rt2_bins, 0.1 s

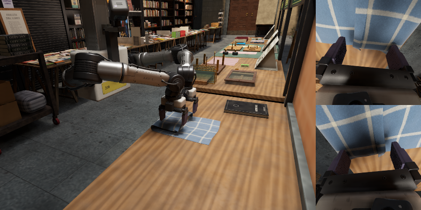R 576 -156 59, -1 0 -100, 100 6 -1, 94. L 570 -26 59, 0 1 -100, -100 -6 0, 94. Camera 949 -854 472, -50 77 -40, 85 53 -3

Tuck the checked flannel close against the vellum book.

0 127 128 128 128 127 128 28 127 128 128 127 128 128 27
